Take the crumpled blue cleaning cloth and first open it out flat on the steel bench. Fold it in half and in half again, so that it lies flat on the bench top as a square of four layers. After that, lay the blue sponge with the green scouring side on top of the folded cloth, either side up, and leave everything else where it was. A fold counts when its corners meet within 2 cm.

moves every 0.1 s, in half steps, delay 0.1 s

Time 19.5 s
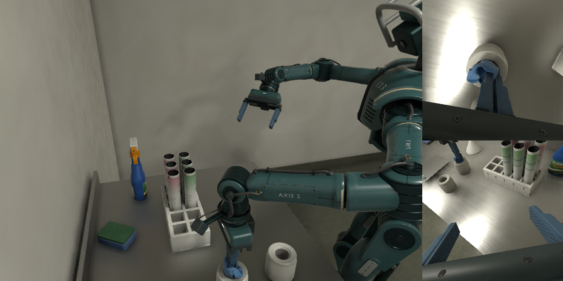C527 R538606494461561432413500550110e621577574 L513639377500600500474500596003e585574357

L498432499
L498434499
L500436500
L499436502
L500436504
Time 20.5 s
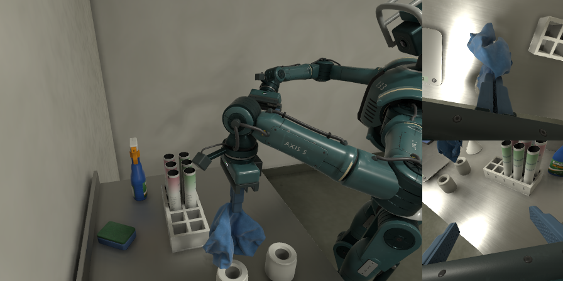C527 R538606494461561432413500550110e621577574 L515602380497600500477499597003e584573358

L532442568499522513500
L530446572499524513500
L525454578501526513500
L519464584501526513500
L511476588504530512500
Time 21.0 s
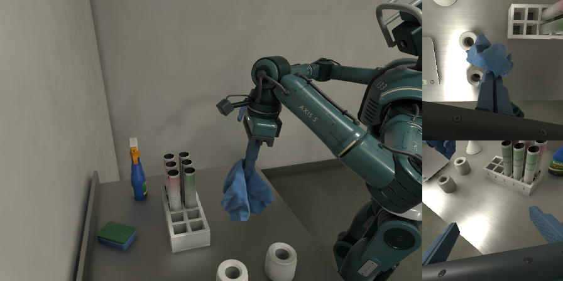C527 R538606494461561432413500550110e621577574 L523587399484599500499500600003e582572359

L504486589505532510500e473490520
L501492591505532510500e474486522
L499496592506532511500e474488524
L499496590506532511500e470488527
L499496592505530510500
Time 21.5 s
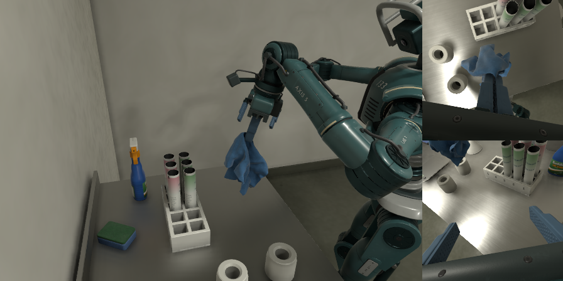C527 R539606494461561432413500550110e621577574 L525583423474596509528498596003e574569365

L499496592505530510500
L499496592505532510500
L499496592505532510500
L498496587505530510500
L499498575505526508500
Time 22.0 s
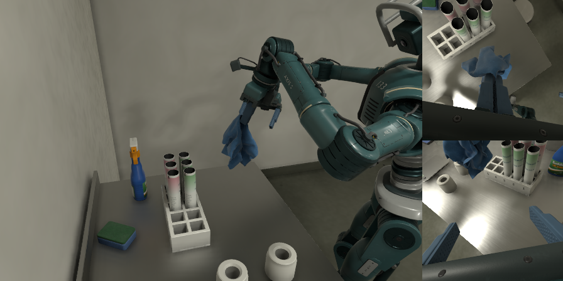C527 R538606494461561432413500550110e621577574 L525581449469593521555499584003e564566375

L500498556504520506500
L499498530
L499498508501502503500e499494504
L500500500e504494495
hold
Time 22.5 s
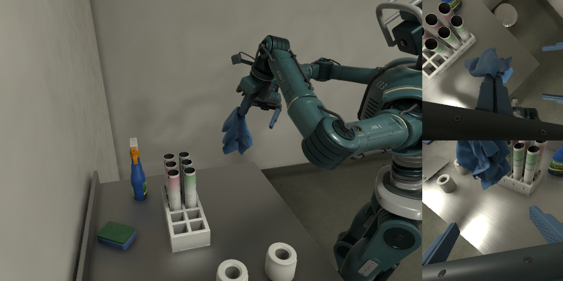C527 R538606494461561432413500550110e621577574 L524581461468591528566500575003e559565381

L500500500
hold
hold
hold
hold
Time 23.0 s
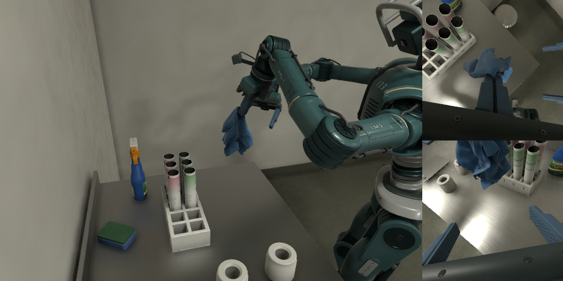C527 R538606494461561432413500550110e621577574 L524581461468590528566500575003e560565381

hold
hold
hold
hold
hold
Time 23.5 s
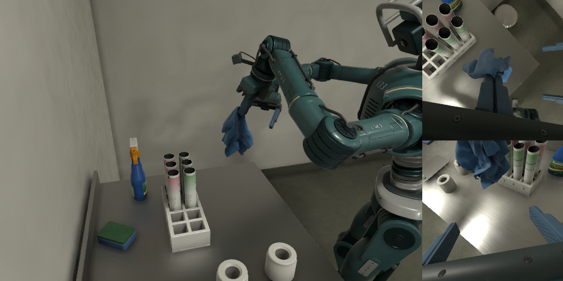C527 R538606494461561432413500550110e621577574 L524581461468590528566500575003e560565381

hold
hold
hold
hold
L500500500500502500500
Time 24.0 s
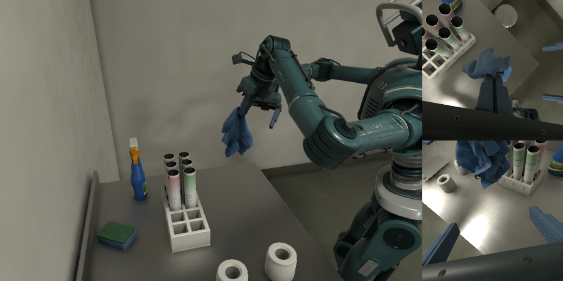C527 R538606494461561432413500550110e621577574 L524581461468590528566500575003e560565381

hold
hold
hold
R499506487496510505492
R497514473492520510483
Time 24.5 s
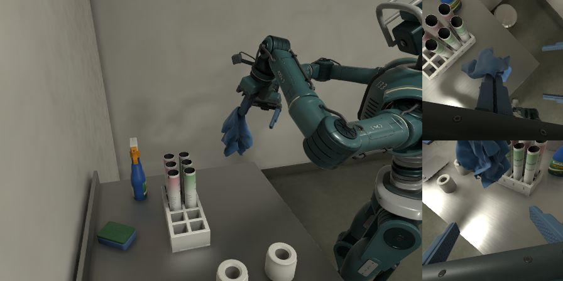C527 R538606494461561432413500550110e621577574 L524581461468590528567500574003e560565381

R498516467489524513500
R498516467488526515486
R502516468488524515500
R505514470487520510500
R503514469487520510490
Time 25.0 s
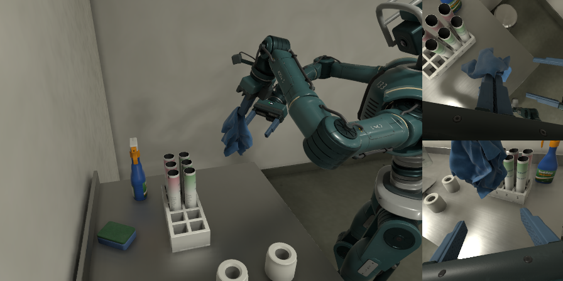C527 R538610485439549438427495568084e621574575 L524581461468591528567500574003e560565381

R500514468489524513500
R495514468488528515490e503622465
R494512470487528516500e507618453
R496512471486528518490e513616443
R499514470485528516500e519608434
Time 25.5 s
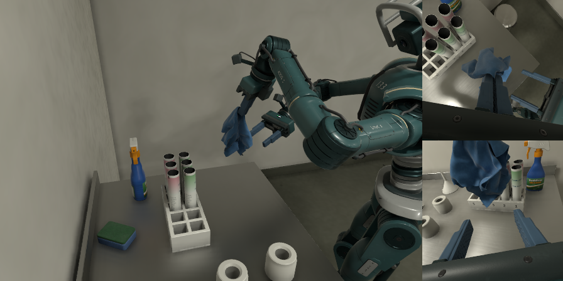C527 R538614476421534449444496583065e621601567 L524581461468591528567500574003e560565381

R500514472486528514493e521594429
R499512476490524513500e520572437
R500510483494516510500
R501504492496508505500
hold
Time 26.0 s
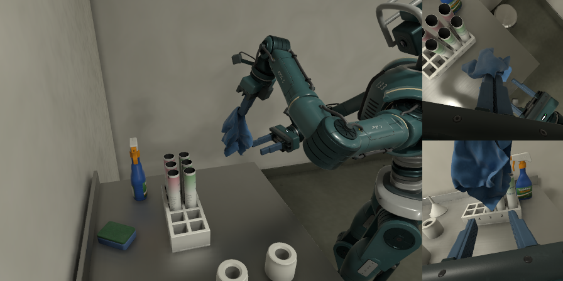C527 R538618469408519465464500593049e626624551 L524581461468590528567500574003e560565381

hold
hold
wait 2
R500500500509498504500 L498500499500484500500
R500500500519498507500 L497500501500468500500
R499502502522496509500 L497500501500456500500
